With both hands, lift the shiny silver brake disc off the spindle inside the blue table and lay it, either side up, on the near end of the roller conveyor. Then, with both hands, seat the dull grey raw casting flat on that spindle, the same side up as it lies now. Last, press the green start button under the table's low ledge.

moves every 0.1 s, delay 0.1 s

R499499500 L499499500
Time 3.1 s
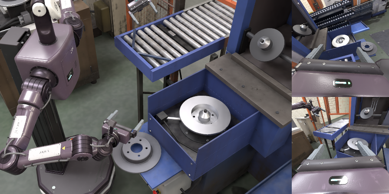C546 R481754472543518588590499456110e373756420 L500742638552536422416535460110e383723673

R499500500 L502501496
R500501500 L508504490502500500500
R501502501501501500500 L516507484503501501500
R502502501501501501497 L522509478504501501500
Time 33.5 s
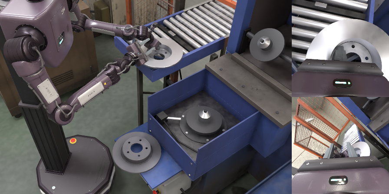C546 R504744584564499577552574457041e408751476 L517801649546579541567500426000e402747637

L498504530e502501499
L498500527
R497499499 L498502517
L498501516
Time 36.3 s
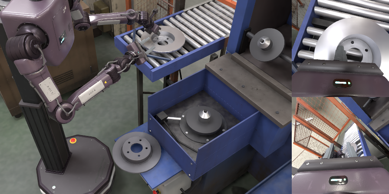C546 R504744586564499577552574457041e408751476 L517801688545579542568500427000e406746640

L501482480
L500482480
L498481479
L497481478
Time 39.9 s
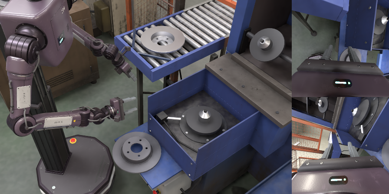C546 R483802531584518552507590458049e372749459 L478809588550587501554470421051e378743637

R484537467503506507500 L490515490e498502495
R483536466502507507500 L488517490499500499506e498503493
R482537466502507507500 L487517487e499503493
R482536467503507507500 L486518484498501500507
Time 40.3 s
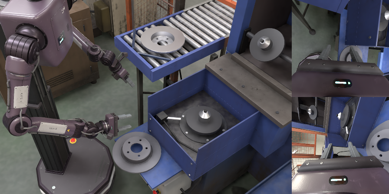C546 R478817518586523546496592461052e368748460 L475815584551586500553469422063e378744636

R481536467503507508500 L484520480497501500500
R481536466502508508500 L482522476496501499503
R480534467503508508500 L479522470495502499500
R480531468503508508506 L477523464494503499500
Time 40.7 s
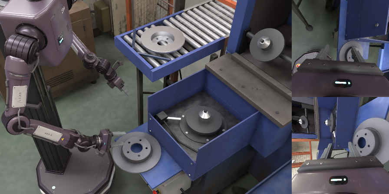C546 R469836501587533536479592467052e366749462 L467825575551586496552465422073e377745631

R481527472503508508500 L477523460492504498500e495506482
R483522477503507508500 L478522457491505497500e495505482
R485518481502506508500 L478522456489507496500e499505484
R488514484502506506500 L481521457487508496500
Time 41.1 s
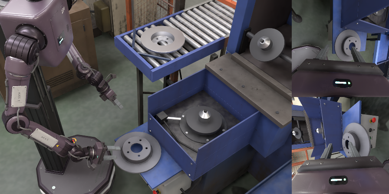C546 R462847489587541529466590474052e365749464 L459835559553584485547456424073e376748624

R491510489502506505497 L482521461486508496500
R493506493501505505500 L482521466486509496500
R495503496501503504500 L484519475487508497500
R497502497501502503500 L486516483488507498500
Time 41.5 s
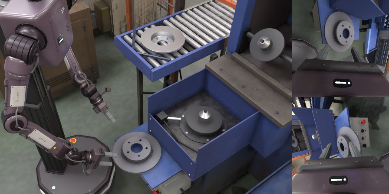C546 R456853482584549522455587481058e364749464 L450846539555573460533437430073e378750618

R498501499501502502500 L489513490490505499500
L492509495493504500500
R499499501500501501500 L496504498496502500500
L498501501
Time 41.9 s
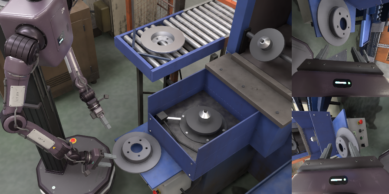C546 R456854481583551521451586483055e363749464 L445852533553565446527426438073e382752617

hold
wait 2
R500499501
R501500502 L500500502
L500501502
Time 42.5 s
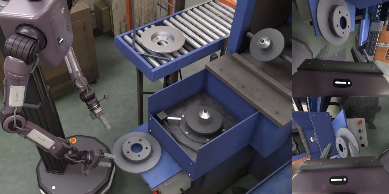C546 R456854481583552520450585484055e363749464 L445852533553565445526426438073e382752617

hold
hold
hold
R499503501e499504501 L500503501e499504500
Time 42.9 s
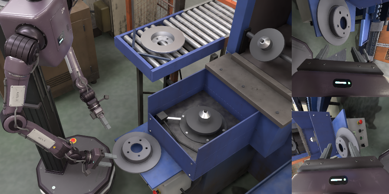C546 R456854482583552520451585484055e363749464 L445852533552565445527426438073e382752617

R499511501e499512501 L500511501e499511500
R499518501e500519501 L499518501e500518500
R500523500e503522502 L500523501e501521498
R500524500e504522502 L500524501e502521497
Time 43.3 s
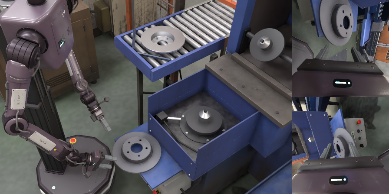C546 R456861482583552520451585484055e363754465 L445859533552565445527426438073e382757616

R500521501e502521501 L500521500e501520499
R499520501e501520500 L499520500e500520500
R499519501e500520500 L499519501e500520500
R499517500e498519499 L499518501e499519501
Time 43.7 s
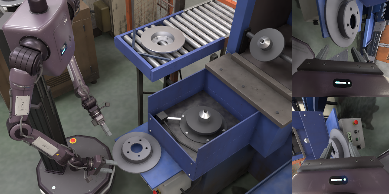C546 R456871482583552520450585484055e364763466 L445869533552565445527426438073e383766615

R500512500e494517496 L499513501e497518504
Re495509497 Le497510504
hold
R499499501
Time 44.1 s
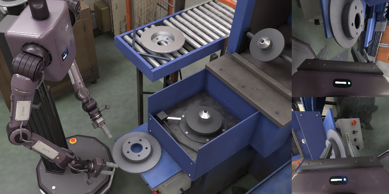C546 R456875482583552520450585484055e363770465 L445873533553565445526426438073e382773617

hold
hold
R504503502 L503504498500500500505
R509505503500501500500 L506507494
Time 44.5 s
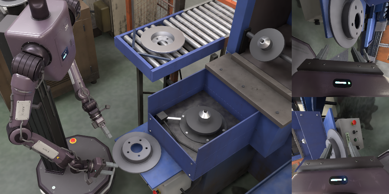C546 R456875482583552520450585484055e363770465 L445874533552565445527426438073e382773617

R515508504500502500500 L509510491
R518510505500503501500 L511512490
R518510506 L511513489501500501497
R517510505500502501500 L510513490
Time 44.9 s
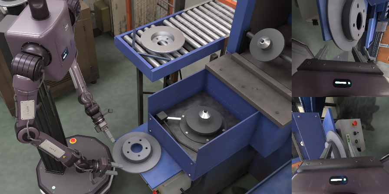C546 R462879483583552518450585485055e369773469 L449878530553565445526426438078e387775611

R516510504 L509512490
R515510504 L509512490
R514509503 L508511491
R513507503 L507510492
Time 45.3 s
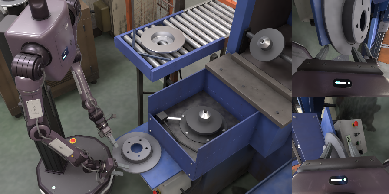C546 R471884486583553517449585486055e380776474 L454884524552566445527427438075e394777602

R509505503 L505507494
R505503502 L504504496
R502501501 L502502499
hold
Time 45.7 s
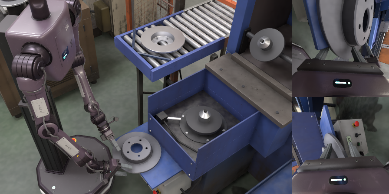C546 R474886486583553517449585486055e388776478 L457887522552566445527427438075e399777595

hold
R499500501500500500460 L499499501500501500460
R499500500500500500460 L499500501500501500460
R500499501500500500460 L499500501500500500460
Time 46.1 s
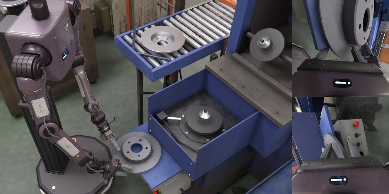C546 R474886486583553517449585486055e388776478 L457887522551566445527427437075e400777595

L500499500
R499499500500500500460
R499499500500500500464 L500499500500500499460
L500499501500500499460
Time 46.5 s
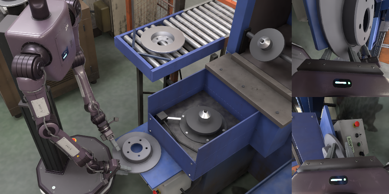C546 R474886486584552517450585486029e388776478 L456887522552565445527426438050e400777595

L503500500502500500490
L504501500504500500490
L504501499505500500490
L505501499506501500490
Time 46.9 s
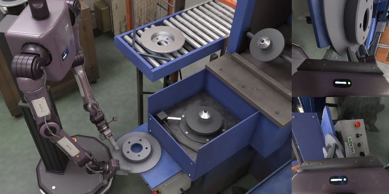C546 R474886486585551517451586486028e389776479 L455887522552562442527423442042e399777596

hold
hold
L505502499507500500490
L505502499507500500490
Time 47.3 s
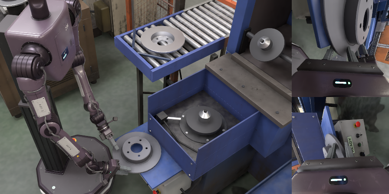C546 R474886486585550517451586486028e390776479 L455887522552562442527423442042e399777596

L505502499506501500490
hold
L505502499507501500500
R500499502499499503500 L505500499507501499500
R500496502497499503500 L505496499506502498500
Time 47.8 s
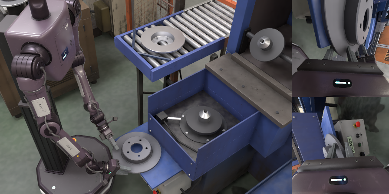C546 R474886486585550517451586486028e390776479 L455887522552562441527423443041e399777596

R500490502494497502500 L505490499505502496500
R500483503491495502500 L505483499503503494500
R501479504489494501500 L506479500503503493500
R501478505489494500500 L507478501503502492490
